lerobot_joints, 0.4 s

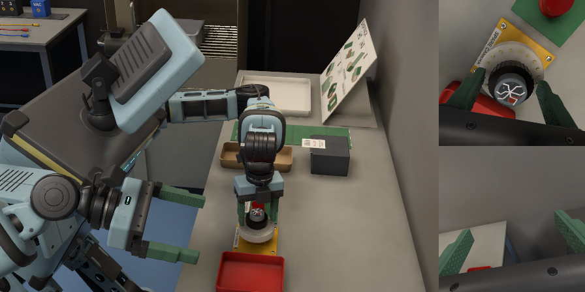R joints 36 100 34 128 -97 47 43, 490 -328 379, 92 29 -26, 28 -96 -6, 110. L joints 124 26 -83 102 -86 97 -161, 485 84 75, 0 -1 -100, 84 54 -1, 70. Torso joints 350. Camera 731 -885 896, -29 80 -52, 94 33 -1
{"right_j1.pos": 35.7, "right_j2.pos": 100.4, "right_j3.pos": 34.2, "right_j4.pos": 127.8, "right_j5.pos": -96.9, "right_j6.pos": 47.4, "right_j7.pos": 42.9, "right_grip.pos": 100, "left_j1.pos": 123.5, "left_j2.pos": 26.5, "left_j3.pos": -82.7, "left_j4.pos": 102.3, "left_j5.pos": -85.6, "left_j6.pos": 97.5, "left_j7.pos": -161.2, "left_grip.pos": 64, "t1.pos": 350.4}

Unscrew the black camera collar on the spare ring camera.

{"right_j1.pos": 35.7, "right_j2.pos": 100.6, "right_j3.pos": 34.2, "right_j4.pos": 127.8, "right_j5.pos": -97.0, "right_j6.pos": 47.3, "right_j7.pos": 43.0, "right_grip.pos": 100, "left_j1.pos": 123.5, "left_j2.pos": 26.7, "left_j3.pos": -82.6, "left_j4.pos": 102.4, "left_j5.pos": -85.5, "left_j6.pos": 97.4, "left_j7.pos": -161.5, "left_grip.pos": 40, "t1.pos": 350.4}
